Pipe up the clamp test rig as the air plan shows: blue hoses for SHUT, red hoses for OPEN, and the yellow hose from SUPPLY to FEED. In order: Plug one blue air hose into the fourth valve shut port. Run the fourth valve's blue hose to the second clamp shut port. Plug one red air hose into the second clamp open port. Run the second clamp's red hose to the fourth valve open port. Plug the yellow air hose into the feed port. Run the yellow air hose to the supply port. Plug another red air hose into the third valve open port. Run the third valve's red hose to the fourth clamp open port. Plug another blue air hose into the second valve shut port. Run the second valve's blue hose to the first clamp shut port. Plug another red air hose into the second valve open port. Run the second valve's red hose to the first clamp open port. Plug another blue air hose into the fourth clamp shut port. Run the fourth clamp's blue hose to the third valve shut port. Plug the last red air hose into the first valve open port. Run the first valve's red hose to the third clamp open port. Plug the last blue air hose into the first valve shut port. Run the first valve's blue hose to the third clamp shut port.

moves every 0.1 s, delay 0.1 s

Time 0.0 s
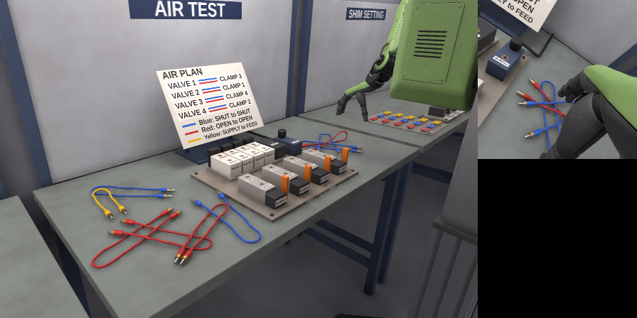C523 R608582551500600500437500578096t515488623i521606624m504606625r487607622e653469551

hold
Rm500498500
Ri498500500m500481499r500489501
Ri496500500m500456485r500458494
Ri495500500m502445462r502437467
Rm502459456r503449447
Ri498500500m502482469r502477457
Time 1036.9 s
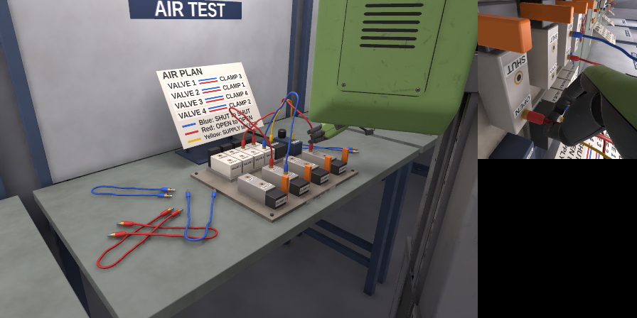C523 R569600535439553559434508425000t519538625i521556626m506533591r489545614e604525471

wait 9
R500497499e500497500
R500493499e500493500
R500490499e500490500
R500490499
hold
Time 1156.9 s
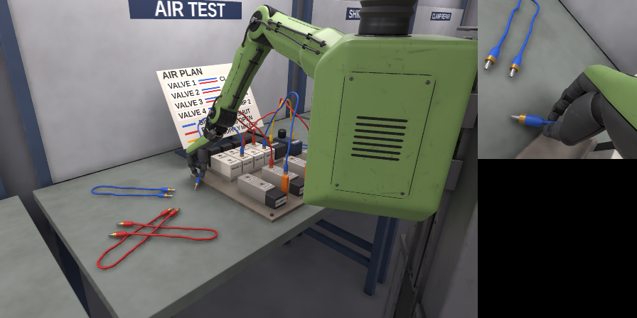C523 R469617497510599496409511539000t520538625i521557626m506533591r489545613e521503482

R500475499e504478501
R501473500e505476502
R501474500e503477501
R500477499e500478500
R499477499e500478500
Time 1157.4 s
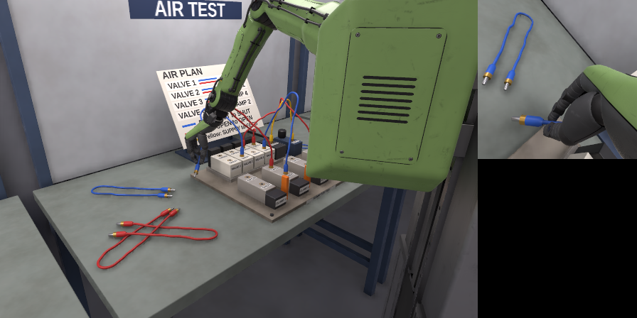C523 R469604497509599496408510539000t520538625i521557626m506533591r489545613e522490482

R500477499e500478500
R500477500e500478500
R501476500e501478500
R500476500e501478500
R500477500e500478500
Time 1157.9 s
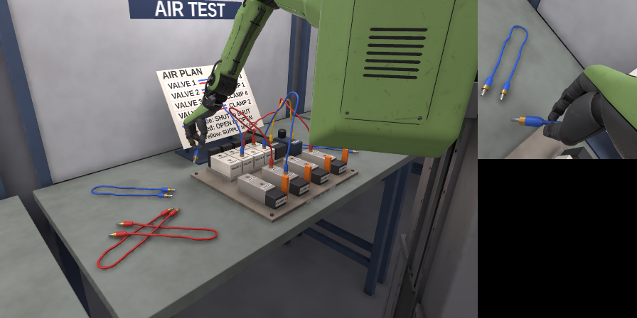C523 R469592497509599496408510539000t520538625i521557626m506533591r489545613e522478482

R500477499e500478500
R500477499e500478500
R500477500e500478500
R500477500e500478500
R500477499e500478500
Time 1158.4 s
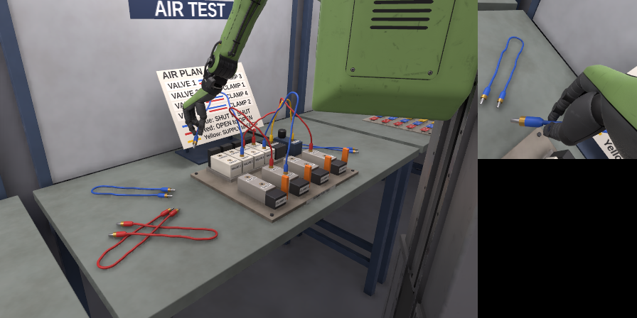C523 R469579497509599496408510539000t520538625i521557626m506533591r489545613e522466482

R500477499e500478500
R500480500e497479499
R500485500e495483498
R500491500e497490499
hold
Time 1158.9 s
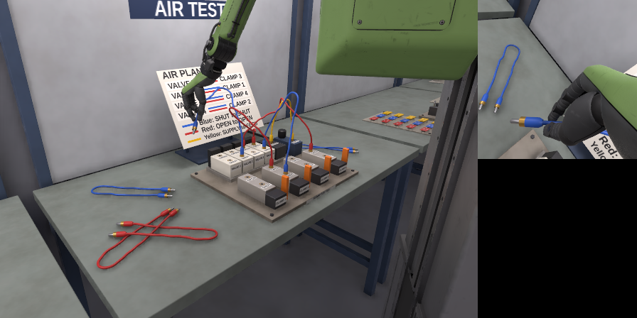C523 R469568497510599496409511539000t520538625i521557626m506533591r489545614e521454482

hold
R500500500
hold
hold
hold
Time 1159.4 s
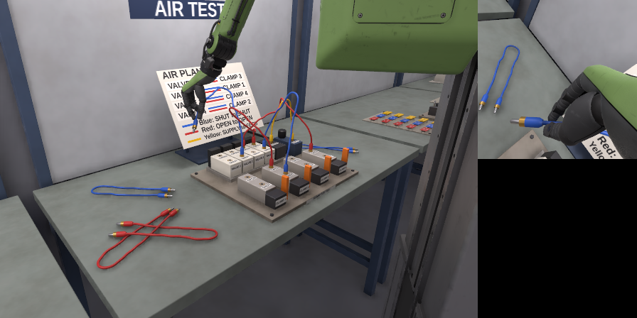C523 R469567497510599496409511539000t520538625i521557626m506533591r489545614e521453482

R501500498
R502501497500499499500
R504501496
R505502494499498499500
R505502492499497499500
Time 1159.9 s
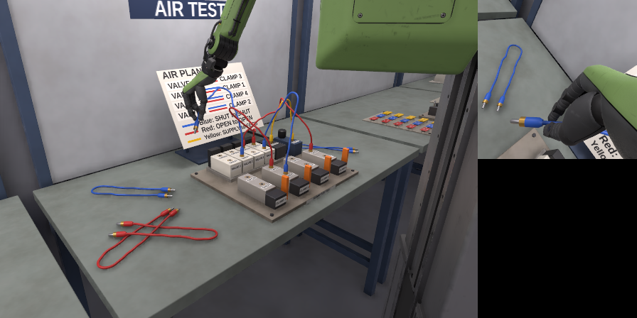C523 R470568496511599496408512538000t520538625i521557626m506533591r489545614e521453482

R506502491500497499500
R507503490500496498500
R508503488500494498500
R510504487500492497500
R510504486501491497500
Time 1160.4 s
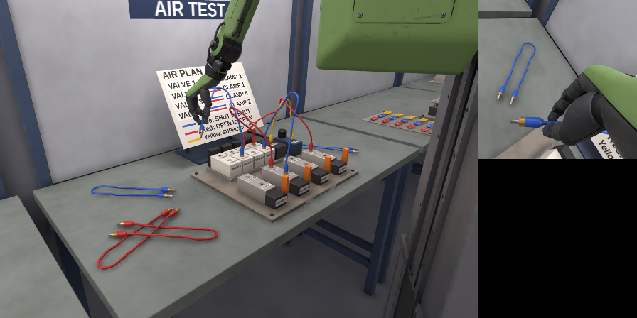C523 R474570490514599496406515530000t520538625i521557626m506533591r489545614e523453483

R510504485501490497500
R510504485501489497500
R511504487501488497500
R512503487501488497500
R513503488501487497500
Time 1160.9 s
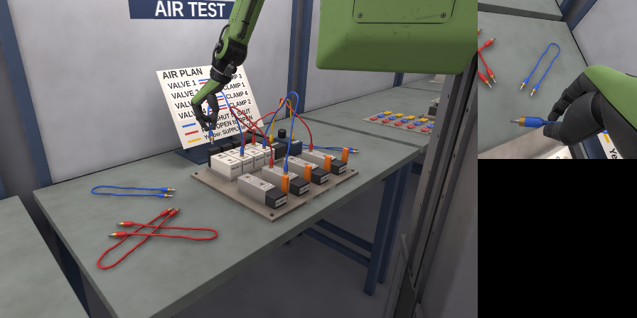C523 R481572483520598502402519510000t520538625i521557626m506533591r489545614e525454483

R514504488500487498500
R515504489500487499500
R515503491499487500500
R515503492499488501500
R515504492498489501500
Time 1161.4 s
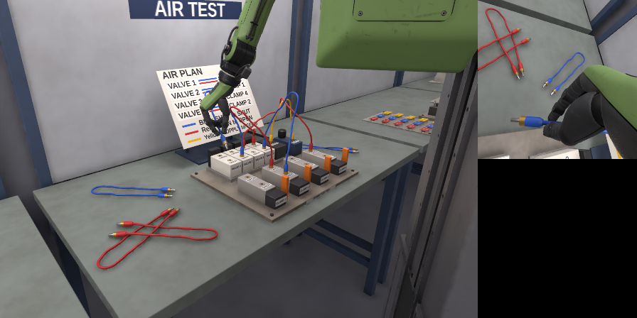C523 R489574478521598507403522486000t520538625i521557626m506533591r489545614e531455486

R515504493498489502500
R515503495498489503500
R514503496498490504500
R513504496498491505500
R513505496498491506500
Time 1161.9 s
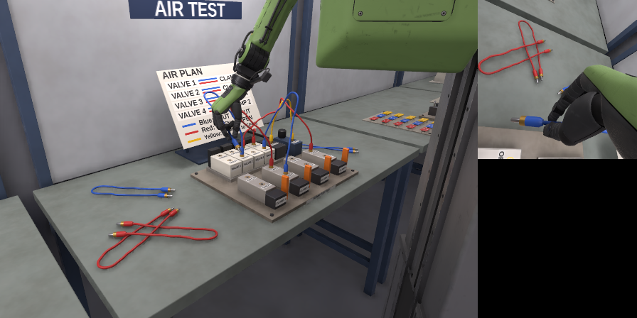C523 R496576475513599507407515466000t520538625i521557626m506533591r489545614e544460490

R513505496499492506500
R512505496499492507500
R511505495499492508500
R510506496500492508500
R510506497500493508500
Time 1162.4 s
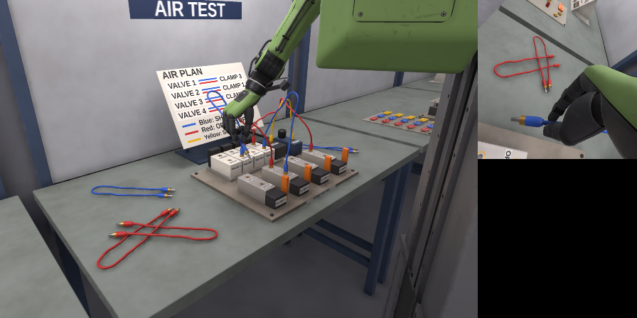C523 R502579473499600506413502451000t520538625i521557626m506533591r489545613e561469491

R510506497501493508500
R510507497502493508500
R510507497502493509500
R510507497503493509500
R509507498504493509500
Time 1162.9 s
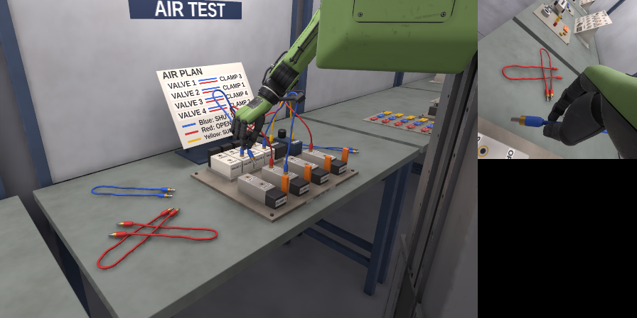C523 R507582471482598508421490440000t520538625i521557626m506533591r489545613e576479489

R509507498504494509500
R509507497504494509500
R508507497505494508500
R508507498506494508500
R508507498507494509500
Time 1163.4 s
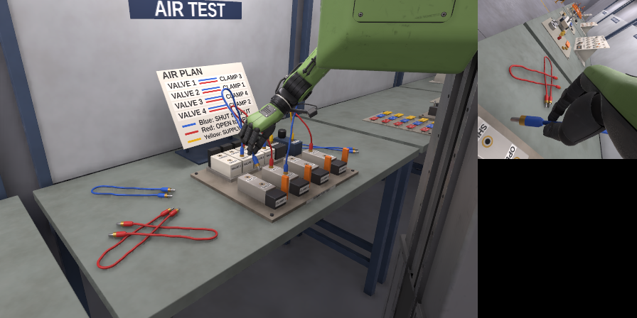C523 R511586470464593513431483430000t520538625i521557626m506533591r489545613e587488484

R508506498507494509500
R508506498508494508500
R507506498509495507500
R507506497509495508500
R506505497509494508500
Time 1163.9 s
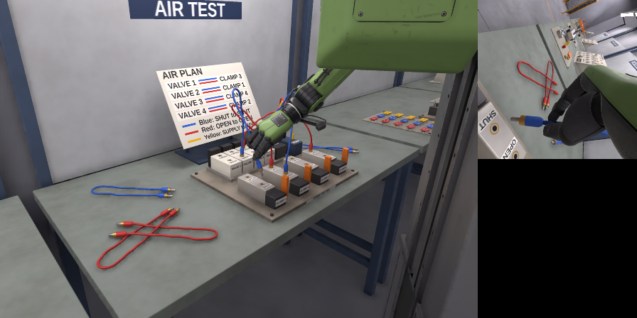C523 R515590470448583521442484420000t520538625i521557626m506533591r489544613e596495478

R506504498509494507500
R505504498509494506500
R505504498509495506500
R504503498508495506500
R504502498508496505500
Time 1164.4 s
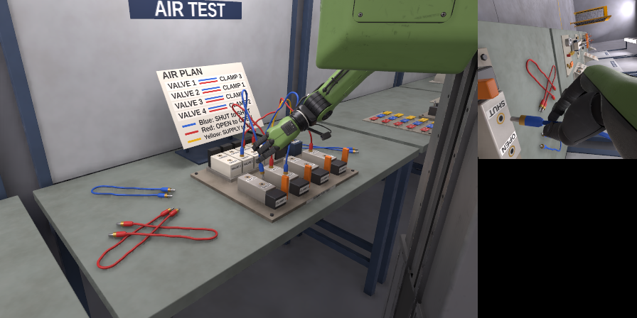C523 R517592469435571528453491412000t520538625i521557626m506533591r489544613e602500473

R504501498507496504500
R504501498507496504500
R503501498506497503500
R502501498505498503500
R501500498504498502500
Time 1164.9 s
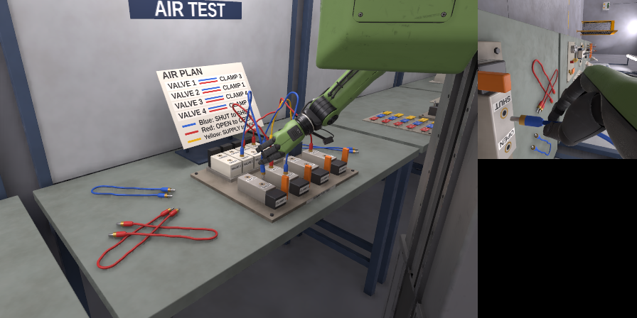C523 R519592468428562531460499409000t520538625i521557626m506533591r489544613e605502470

R501500499504498502500
R501500499503498502500
R501500499503499501500
hold
hold
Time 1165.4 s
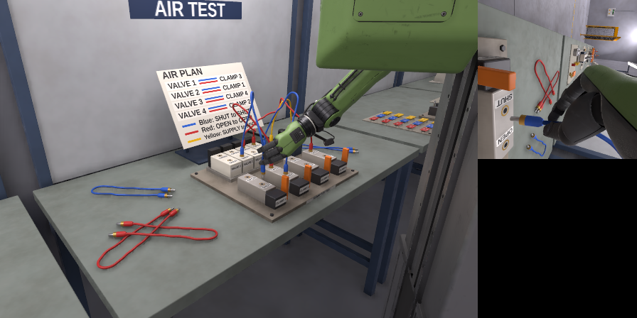C523 R520592468425558533462504407000t520538625i521557626m506533591r489544613e606503468

R500500500
hold
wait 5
R500500500499500501500
R500501500498502502500
R500502500497503502500
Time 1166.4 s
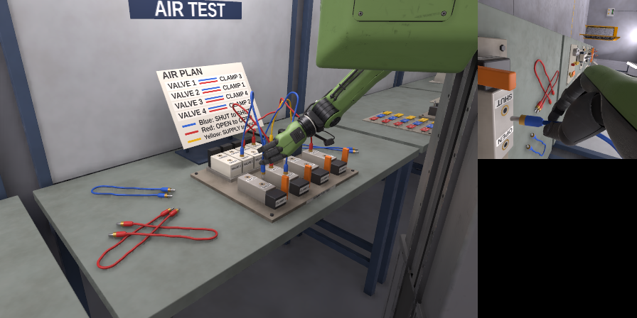C523 R520592468425557533462503408000t520538625i521557626m506533591r489544613e606503468

R500503499497504503500
R501503499497504503500
R501503499496504503500
R500502500496504503500
R499503500497503502500
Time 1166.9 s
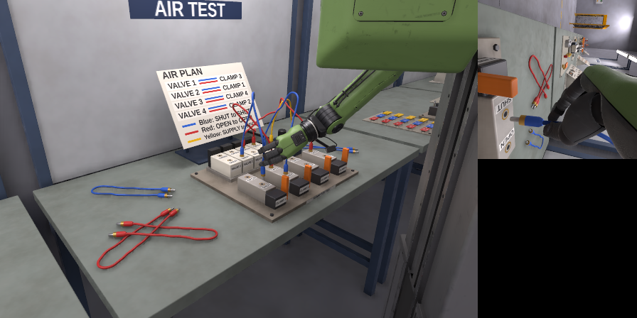C523 R520593468424556534455494411000t520538625i521557626m506533591r489544613e608508463

R499502499497503502500
R500502499498503502500
R501501499498502502500
R500501499498502501500
hold
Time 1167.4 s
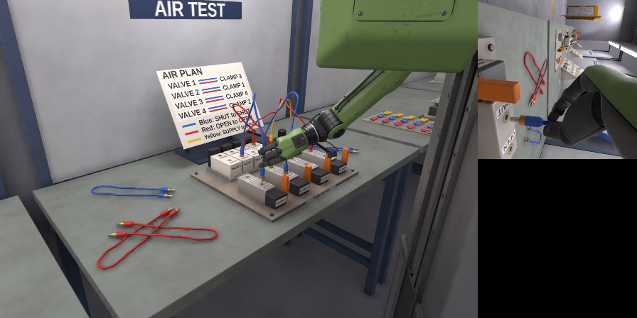C523 R520594468424555535451488414000t520538625i521557626m506533591r489544613e609512460

hold
hold
hold
R500502499500501501500
R500503499500502501500
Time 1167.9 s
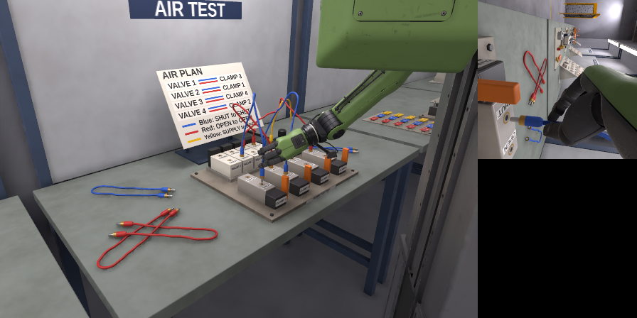C523 R520595468424555536450488414000t520538625i521557626m506533591r489544613e609512460

R500504499500502500500
R499504499500502500500
R499503499500502500500
R500502500500502500500
R500501500
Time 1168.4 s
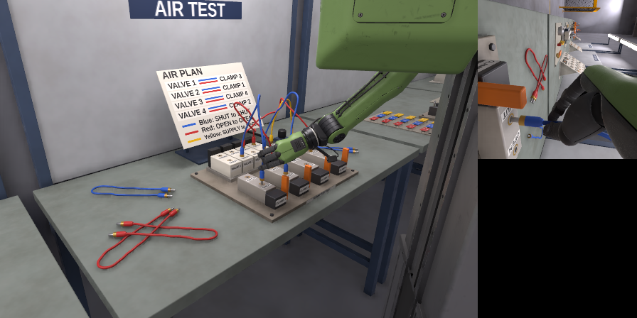C523 R519597467426554539447487416000t520538625i521557626m506533591r489544613e610515457

hold
hold
hold
hold
hold
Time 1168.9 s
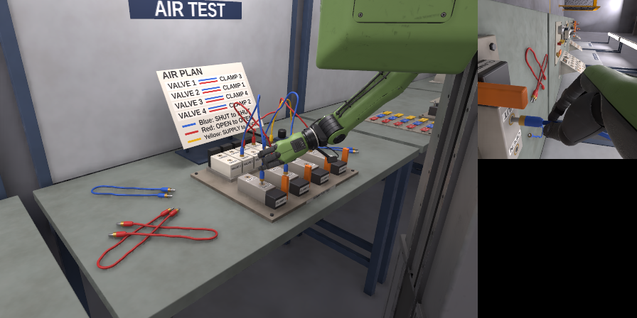C523 R520597468426554539447487416000t520538625i521557626m506533591r489544613e610515456

hold
hold
hold
hold
hold
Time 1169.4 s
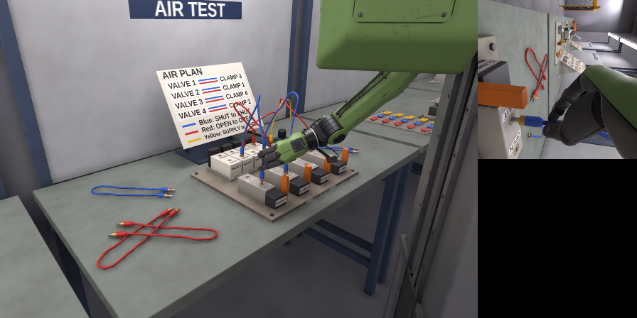C523 R520597468426554539447487416000t520538625i521557626m506533591r489544613e610515457

hold
R500501499
R500504499e500504499
R500508500e500508500
R500509500e500509500
